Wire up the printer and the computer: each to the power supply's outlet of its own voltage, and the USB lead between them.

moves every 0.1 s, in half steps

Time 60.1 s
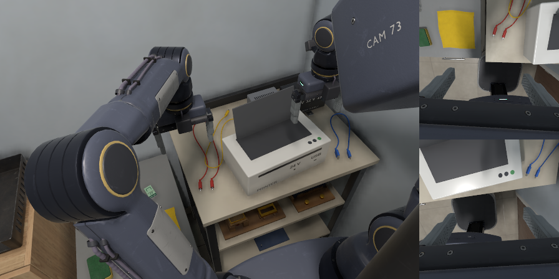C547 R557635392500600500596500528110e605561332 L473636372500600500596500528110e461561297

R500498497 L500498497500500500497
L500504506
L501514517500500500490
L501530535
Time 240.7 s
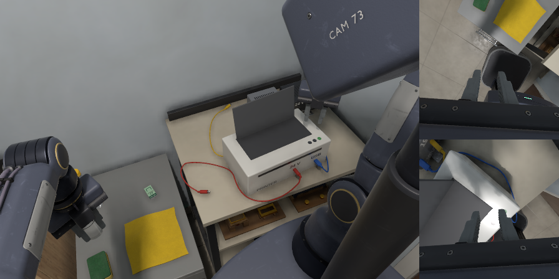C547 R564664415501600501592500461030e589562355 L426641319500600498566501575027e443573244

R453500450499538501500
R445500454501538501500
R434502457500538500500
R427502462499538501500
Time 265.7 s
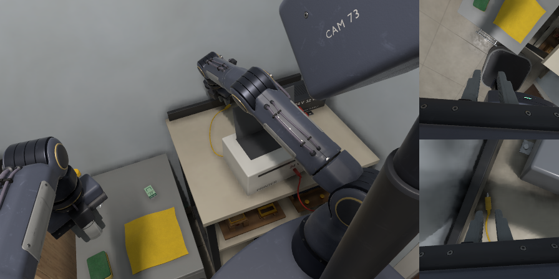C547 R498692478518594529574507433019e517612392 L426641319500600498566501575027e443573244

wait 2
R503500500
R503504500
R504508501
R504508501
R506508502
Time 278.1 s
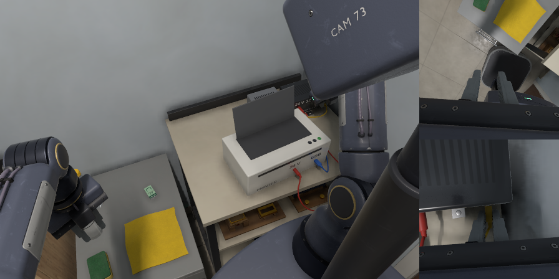C547 R593695469517590540590469531011e572584394 L426641319500600498566501575027e443573244

R498498509
R498498509
R498498509
R498498509
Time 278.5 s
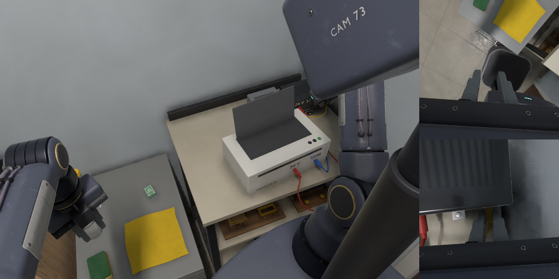C547 R593695469517590540590469531011e572584395 L426641319500600498566501575027e443573244

R496498510
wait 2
R495498512
hold
R495498514
hold
R494498516
hold
R500500500500500500500
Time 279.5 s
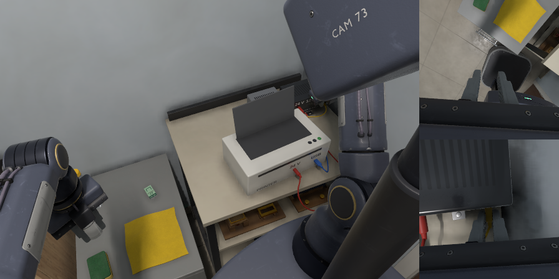C547 R593695469518590540590469531011e571584395 L426641319500600499566501575027e443573245

R500500500503498500500
hold
R499500501501500501500
hold
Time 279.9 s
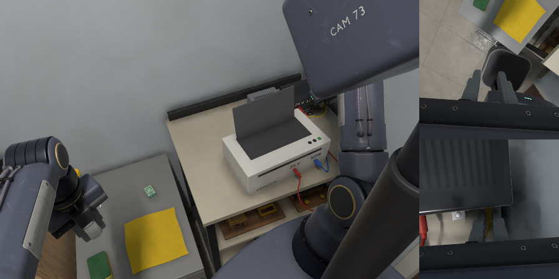C547 R593695469518590540590469531011e571584395 L426641319500600498566501575027e443573245

hold
R499498501
R499498501504498501500
hold
hold
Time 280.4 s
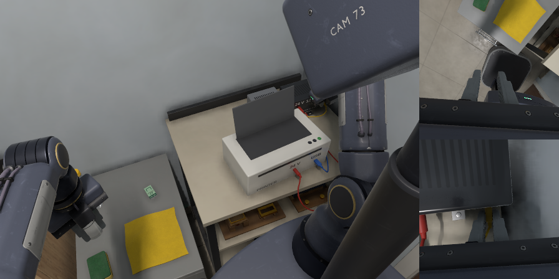C547 R593695469517589542590468531011e572584394 L426641319500600498566501575027e443573245

hold
hold
R500498500
hold
R499498499
R500498497
R500498497500500500500
hold
hold
R501498496
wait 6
R500498497
R499498499500500500516
hold
